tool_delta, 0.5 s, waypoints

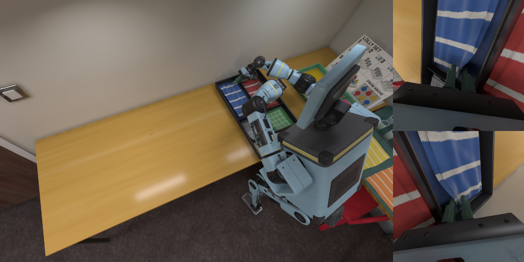R 318 1093 959, -62 75 -22, -69 -65 -31, 13. L 409 1091 750, -56 81 -20, 73 59 34, 13. Base. Camera 1943, 4 89 46, 100 -4 0

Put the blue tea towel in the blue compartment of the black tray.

R500506494500500500507 L499494493500500500507 B500500500
